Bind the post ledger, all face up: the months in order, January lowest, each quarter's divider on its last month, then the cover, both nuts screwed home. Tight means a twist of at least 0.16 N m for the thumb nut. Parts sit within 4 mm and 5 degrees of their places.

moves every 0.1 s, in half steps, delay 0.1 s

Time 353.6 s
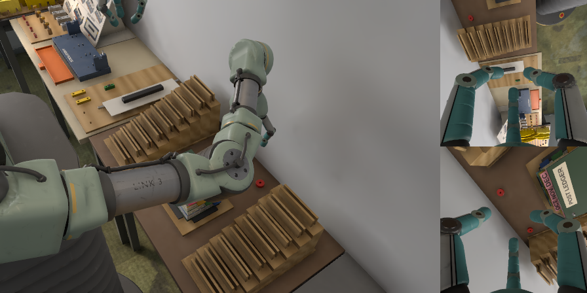C547 R529666417507600503414505550060t500455647i530518647m472517647e507620347 L447609456500600500443500418036t500526646i523487646m478487647e382570477

R577446494506544501500t500512500i495497500m504497500
R557458493504534500500t500513500i496498500
R533472492t500503499i494497498m506496498
Rt500509497i485492494m514492494
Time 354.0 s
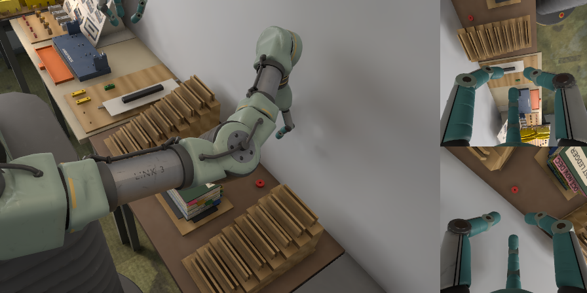C547 R540659417507600504426502568042t500468647i524514647m476513647e509612350 L447609457500600500443500418036t500526646i523487646m478487647e382570477

Rt500503499i497498499m503499499
Rt500510498i492495497m508496497
Rt500500502i507504503m493505503
hold
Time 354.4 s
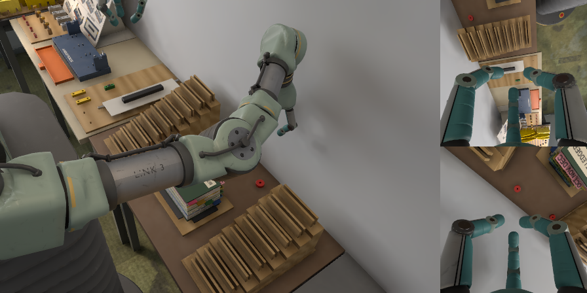C547 R543657416508600505429502571025t500476645i516509644m484509644e509610350 L447609456500600500443500418036t500526646i523487646m478487647e382570477

hold
Ri504502501m496502501
hold
R496496494
hold
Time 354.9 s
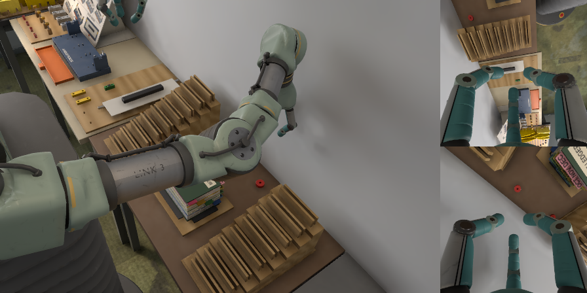C547 R543657416508600505429502571036t500474647i522513647m478513646e509610350 L447609456500600500443500418036t500526646i523487646m478487647e382570477

hold
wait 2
R496502494e496504507 L500502496e507508499
R498512495e496514507 L500512496e507518499
R498526495e496528507 L500526496e507532499
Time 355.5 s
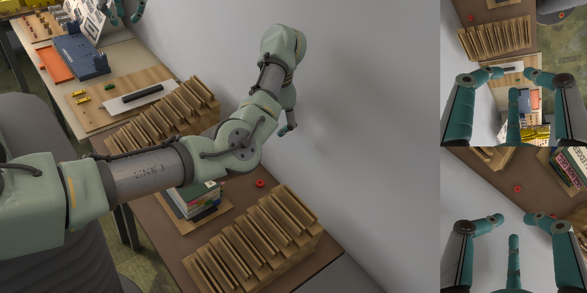C547 R543657416508600504429502571036t500474647i523513647m478513646e509610350 L447609456500600500443500418036t500526646i523487646m478487647e382570477

R497542496e496542507 L499542497e507548499
R497554496e496554507 L499556497e506560501
R497566496e495562506 L499568497e506570501
R497568496e495564506 L497570496e506572501
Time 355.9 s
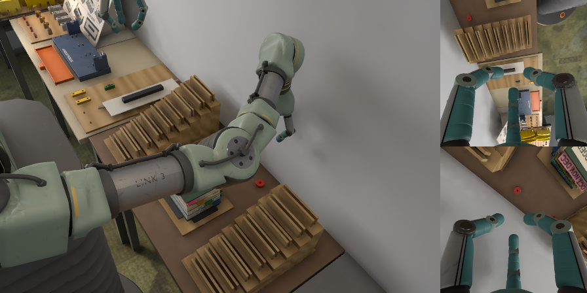C547 R542662416508600505429502571036t500474647i523513647m478513646e509616350 L447614456500600500443500418036t500526646i523487646m478487647e382575477

R498566495e496562507 L497564496e506570501
R498560495e496560507 L498560495e506566501
R498558495e496558507 L500558496e507564499
R498558495e496558507 L500558496e507564499
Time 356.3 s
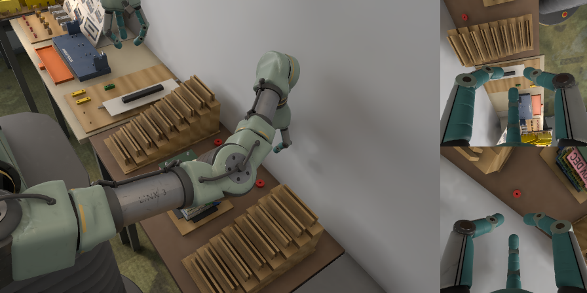C547 R542674416508600504429502571036t500474647i523513647m478513646e509626350 L447626456500600500443500418036t500526646i523487646m478487647e382586477

R497558496e496558507 L499558497e507564499
R497558496e496560507 L499558497e507564499
R497558496e496560507 L499558497e507564499
R497558496e497560505 L499558497e507564499
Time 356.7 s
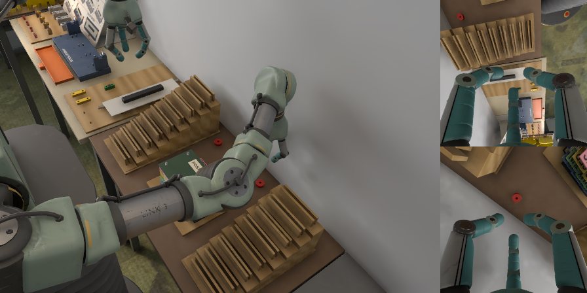C547 R543683416508600505429502571036t500474647i523513647m478513646e509635350 L447635456500600500443500418036t500526646i523487646m478487647e382595477

R497560496e497560505 L500560496e507566499
R498560495e497560505 L500560496e507566499
R498558495e497560505 L500560496e507566499
R498560495e497562505 L499560497e506566501
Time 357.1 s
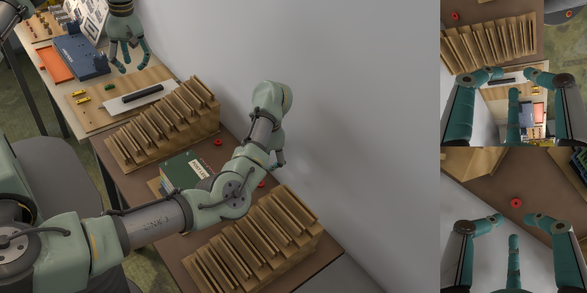C547 R542693416508600505429502571036t500474647i523513647m478513646e509645350 L447645456500600500443500418036t500526646i523487646m478487647e382605477

R497558496e496560507 L499560497e506566501
R497556496e496558507 L499556497e506564501
R497548496e496552507 L499548497e507556499
R497536496e499542506 L499536497e505546498
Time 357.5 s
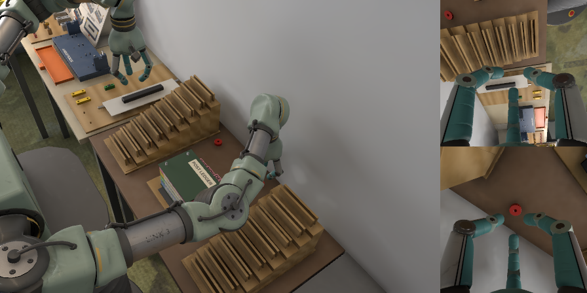C547 R542701416508600505429502571036t500474647i523513647m478513646e509654350 L447653456500600500443500418036t500526646i523487646m478487647e382614477

R498522495e499528506 L499522497
R498508495
hold
R497498496
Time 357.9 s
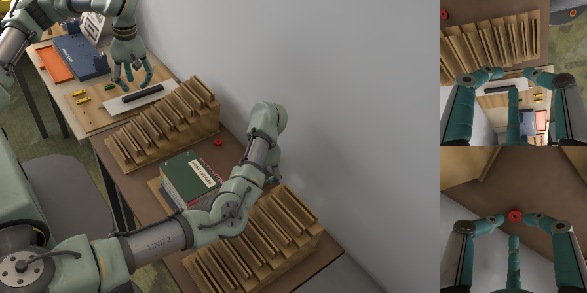C547 R542707416508600504429502571036t500474647i523513647m478513646e509660350 L447659456500600500443500418036t500526646i523487646m478487647e382619477

hold
hold
hold
R497506496502500501500
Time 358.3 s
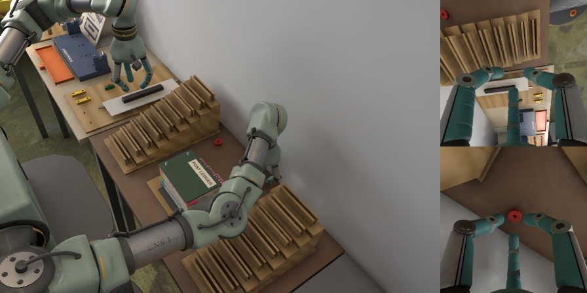C547 R542707416508600505429502571036t500474647i523513647m478513646e509660350 L447659456500600500443500418036t500526646i523487646m478487647e382620477

R497514496
R497526496
R499534497
R496536498
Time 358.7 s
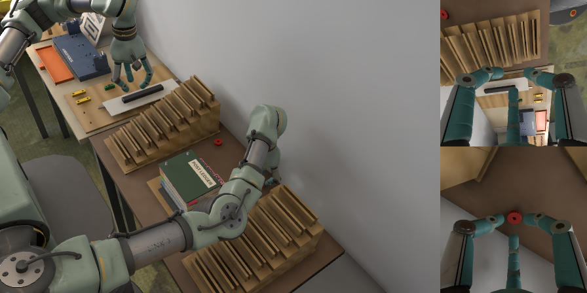C547 R542709416507600505429502571036t500474647i523513647m478513646e509661349 L447659456500600500443500418036t500526646i523487646m478487647e382620477

R496534498
R497528496
R497520496
R500512496
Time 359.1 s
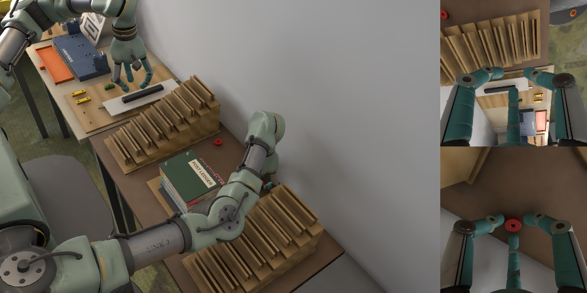C547 R542715416507600505429502571036t500474647i523513647m478513646e508664350 L447659456500600500443500418036t500526646i523487646m478487647e382620477

hold
hold
hold
hold
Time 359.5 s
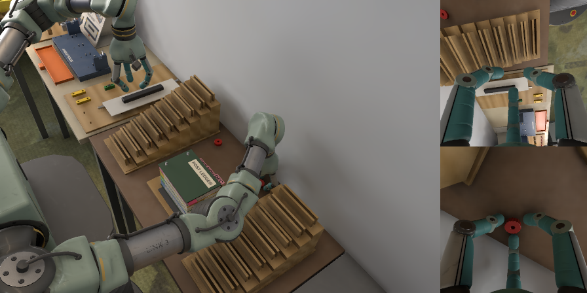C547 R542716417507600505429501571036t500474647i523513646m478513646e508664350 L447659456500600500443500418036t500526646i523487646m478487647e382620477

R498502495500498500500t500509500i494497501m507496500
R498504495500496500500t500513500i491495501m510494500
R498504495500494500500i490495500m510494500
R498504495500492500500t500504499i496498500m502499500
R500504496500492500500t500506496i495497497m506496496
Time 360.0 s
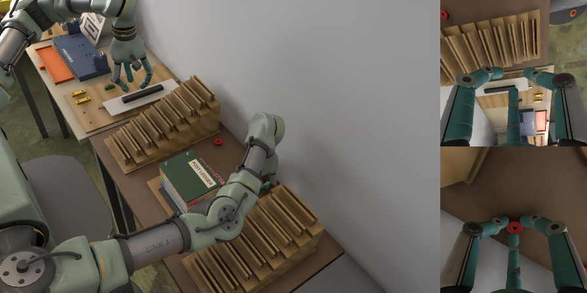C547 R542716417507600505428501570023t500483648i518510647m483510647e507664350 L447659456500600500443500418036t500526646i523487646m478487647e382620477

R500504496500492500500t500511494i489493493m513493492
R500504496500492500500t500514492i484490490m518490489
R498500495500492500500t500513493
R498492495i485490492m516491491
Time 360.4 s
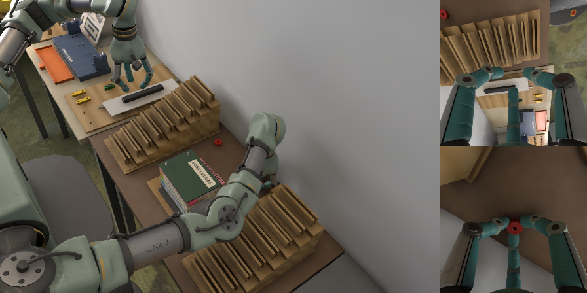C547 R542716417506600505425501566020t500484646i517510646m484509646e507664350 L447659456500600500443500418036t500526646i523487646m478487647e382620477

R498480495t500513494
R496450494500500500500
R492418494502504501500
R489380490502506501500
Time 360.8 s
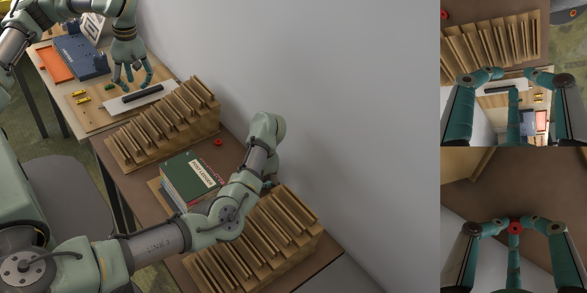C547 R542714416506600505424501565020t500484646i517510646m484509646e508664350 L447659456500600500443500418036t500526646i523487646m478487647e382620477

R486354488500508500500
R481344488500502500500
R473348491498490499500
R462378499496462498500
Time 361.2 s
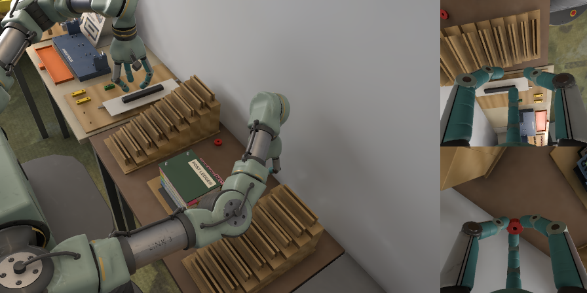C547 R541695416506600506426501567020t500484646i517510646m484509646e511655349 L447659456500600500443500418036t500526646i523487646m478487647e382620477

R451410509495430497500e495446515
R438448516493396496500e489472521
R429472523494374495500e491482518
R424486523492360494500e489492517
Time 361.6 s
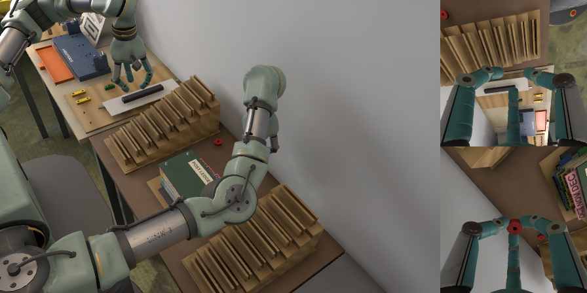C547 R536680416506600505414503551020t500484646i517510646m484509646e512645350 L447659456500600500443500418036t500526646i523487646m478487647e382620477

R420492523493356496500e488492519
R419494520491354496500e487494518
R418496517493354496500e488492519
R420498514493352496500e488498516
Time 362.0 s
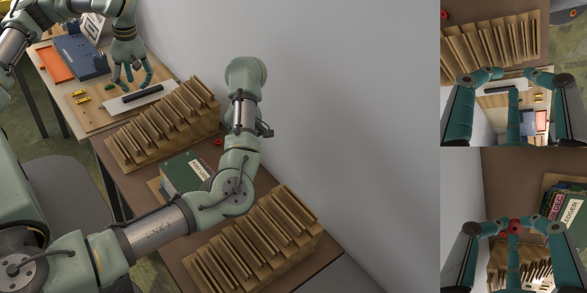C547 R523678421505600505404506472020t500484646i517510646m484509646e511643352 L447659456500600500443500418036t500526646i523487646m478487647e382620477

R420500509493352496500e488502516
R419500506493352496500m517492491e487502518
R418500504493352496500e487500518
R420500500492352498500e488496516
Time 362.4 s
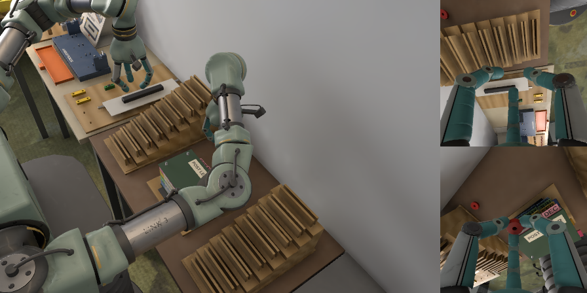C547 R511678423503600504451506413020t500484646i517510646m484509646e509643354 L447659456500600500443500418036t500526646i523487646m478487647e382620477

R419500498494352499500e488500514
R420502494494352499500e488500514
R421504492493354501500e485510517
R431508490493358501500 L500496496
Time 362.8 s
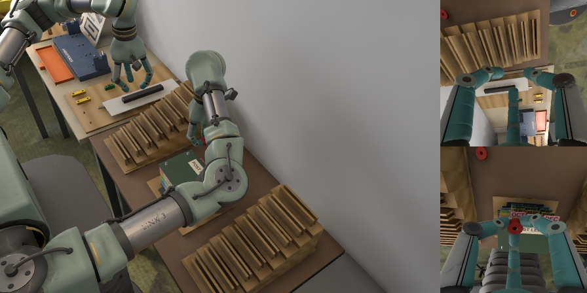C547 R500679423502600503516502401020t500484646i517510646m485510646e508642356 L447659456500600500443500418036t500526646i523487646m478487647e382620477

R442514491495368502500
R462516492497392501500
R477516493499420502500
R489512495500450500500
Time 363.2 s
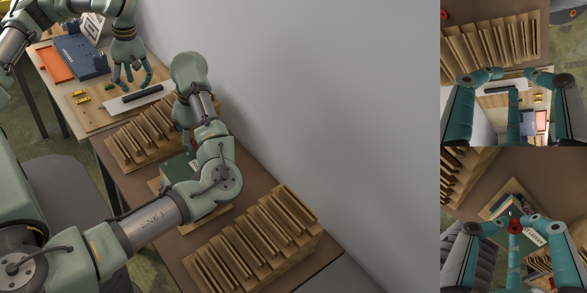C547 R490680423501600500578500438020t500484646i517510646m485510646e506646358 L447659456500600500443500418036t500526646i523487646m478487647e382620477

hold
hold
R499498497
hold
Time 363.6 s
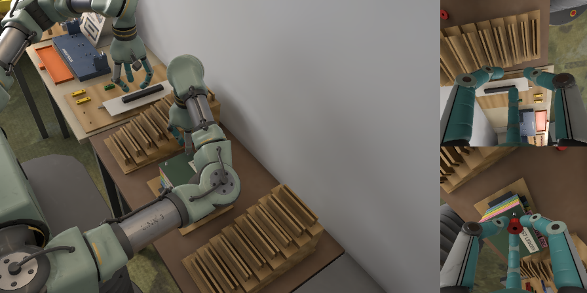C547 R488683422500600500593500462020t500484646i517510646m485510646e505649359 L447659456500600500443500418036t500526646i523487646m478487647e383619477

hold
hold
hold
R501496498
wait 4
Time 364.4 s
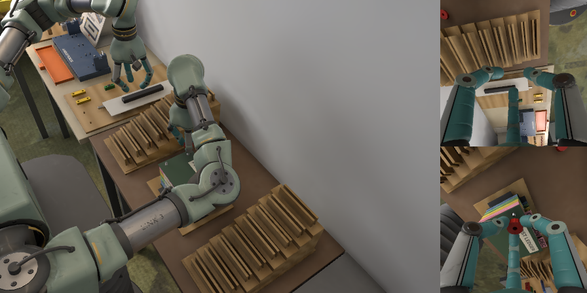C547 R488682422500600500593500462020t500484646i517510646m485510646e505649359 L447659456500600500443500418036t500526646i523487646m478487647e383619477

R499504497499500502500t500512494i484490491m516491491
R499512497498500504500
R497522496497500505500
R497528496
R497526496498500504500
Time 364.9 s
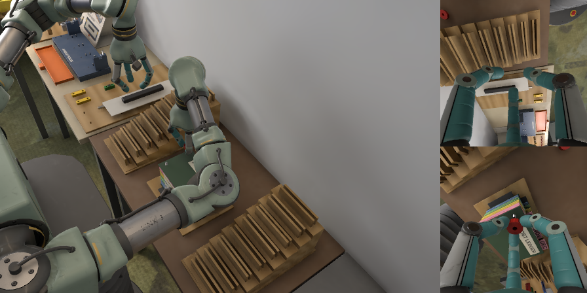C547 R488685422499600499593501462020t500484646i517510646m485510646e504650359 L447659456500600500443500418036t500526646i523487646m478487647e383619477

R499522497
R499516497
R499512497
R499510497
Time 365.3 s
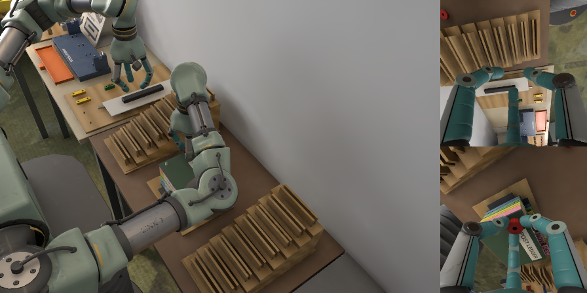C547 R488688422497600498593502462020t500484646i517510646m485510646e504654359 L447659456500600500443500418036t500526646i523487646m478487647e383619477

hold
R499504497
R499500497502508501500
R499500497500548500500
